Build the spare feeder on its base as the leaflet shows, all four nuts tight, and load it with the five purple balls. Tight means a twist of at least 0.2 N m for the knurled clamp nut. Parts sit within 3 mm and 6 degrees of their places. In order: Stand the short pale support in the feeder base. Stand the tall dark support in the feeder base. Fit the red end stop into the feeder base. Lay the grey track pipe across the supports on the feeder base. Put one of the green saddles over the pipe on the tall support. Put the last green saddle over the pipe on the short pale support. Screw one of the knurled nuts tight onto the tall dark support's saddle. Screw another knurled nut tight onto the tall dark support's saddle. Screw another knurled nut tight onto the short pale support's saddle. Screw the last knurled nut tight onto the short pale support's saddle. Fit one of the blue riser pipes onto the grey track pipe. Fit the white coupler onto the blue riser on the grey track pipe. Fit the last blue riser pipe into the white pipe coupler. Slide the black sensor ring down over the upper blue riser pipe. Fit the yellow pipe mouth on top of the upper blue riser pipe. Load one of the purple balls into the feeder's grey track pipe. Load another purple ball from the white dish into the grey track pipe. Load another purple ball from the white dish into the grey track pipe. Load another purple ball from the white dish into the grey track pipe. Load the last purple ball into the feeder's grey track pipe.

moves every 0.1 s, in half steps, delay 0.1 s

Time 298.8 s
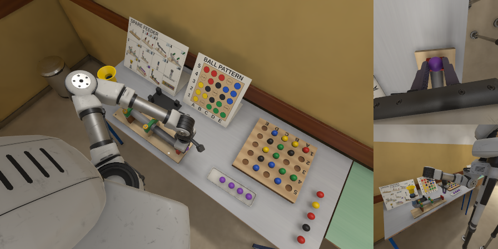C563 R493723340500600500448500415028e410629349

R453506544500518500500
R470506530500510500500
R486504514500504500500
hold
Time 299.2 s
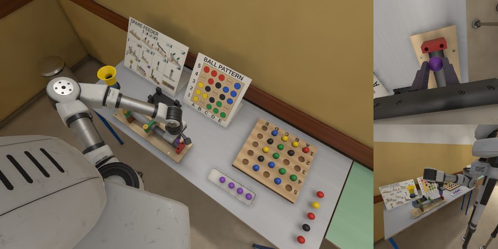C563 R485725346500600500441500419028e403629344

hold
hold
R500518500
R500536500
R500546500
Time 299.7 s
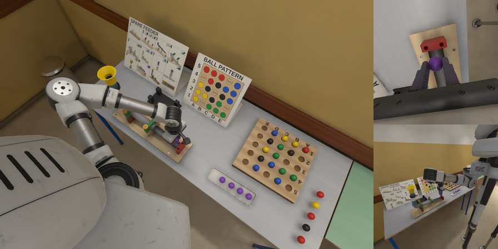C563 R485727346500600500441500419028e403631345

R500546500
R498540499
R501530498500500500514
R500516500
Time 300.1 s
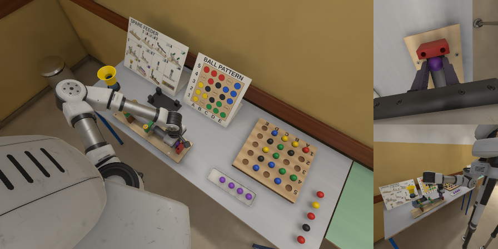C563 R485736346500600500441500419028e405637347

R500506500
hold
hold
hold
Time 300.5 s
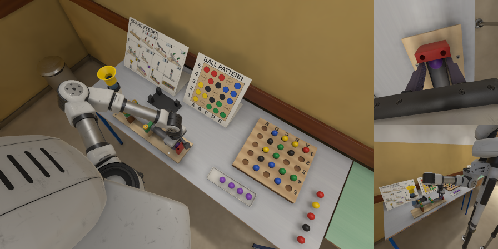C563 R485737346500600500441500419042e405637348

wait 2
R500482500
R501466498502500501504
R516458487
R537464471500500500500
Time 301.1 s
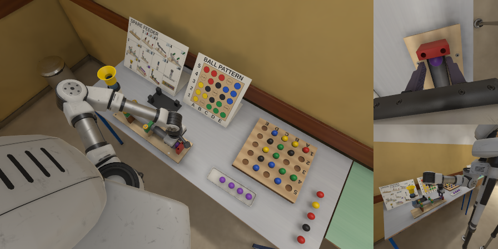C563 R486733346500600501441500419042e405633347

R564480452
R585498436
R597508425
R599510423
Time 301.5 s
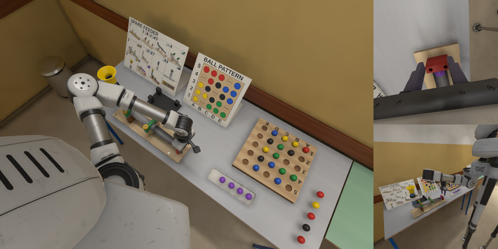C563 R498729337500600500441500419046e417634353

R599510423
R599510423
R599512423
R596512427
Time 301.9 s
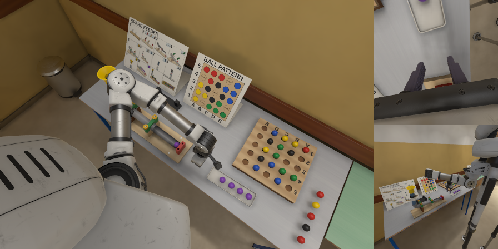C563 R521732319500600500441500419046e453643363

R584510435
R570508444
R551506462
R533504476
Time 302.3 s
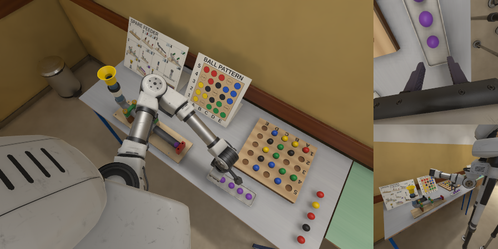C563 R538734306500600500441500419046e474647361

R517500489
hold
R500500500
hold
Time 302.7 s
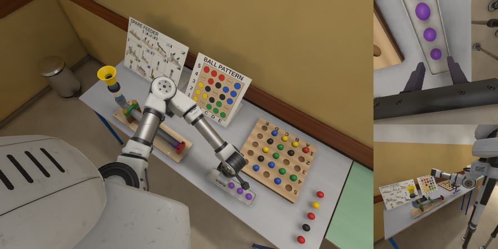C563 R542734304500600500441500419046e477648360

hold
hold
R500514500
R500530500
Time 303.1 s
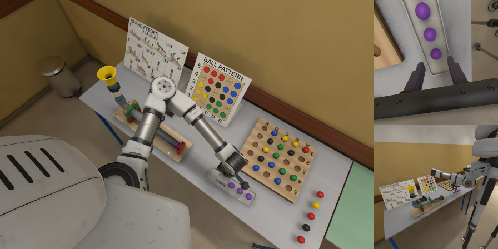C563 R541734304500600500441500419046e476648360

R500546500
R500552500
R500546500
R500532500
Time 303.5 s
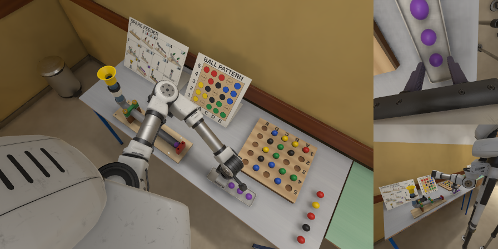C563 R541744304500600500441500419046e478653360

R500516500
hold
hold
R500500500500500500460
R500500500500500500460
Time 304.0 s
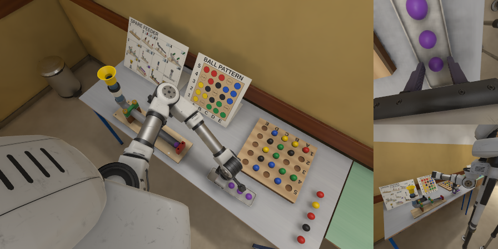C563 R541747304500600500441500419046e479655360

R500500500500500500460
R500500500500500500462
hold
hold
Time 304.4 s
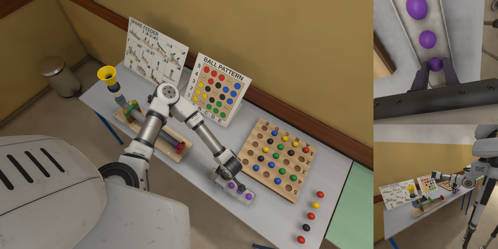C563 R542747304500600500441500419028e479655360

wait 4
R500484500
R495466503
R476446519
R452436538
